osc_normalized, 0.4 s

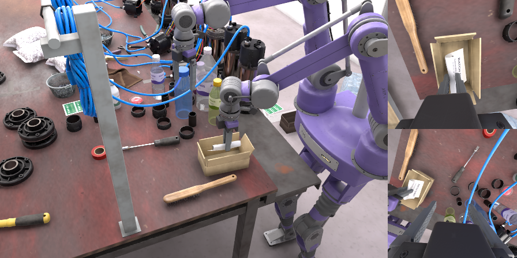R 501 -259 282, 1 0 -100, 35 -94 0, 76. L 413 -71 106, 0 0 -100, -11 -99 0, 13. Camera 853 718 972, -28 -70 -66, -93 37 0

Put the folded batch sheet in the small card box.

[0.000, 0.000, 0.000, 0.000, 0.000, 0.000, -0.90, 0.000, -0.001, -0.332, 0.000, 0.000, 0.000, 0.68]
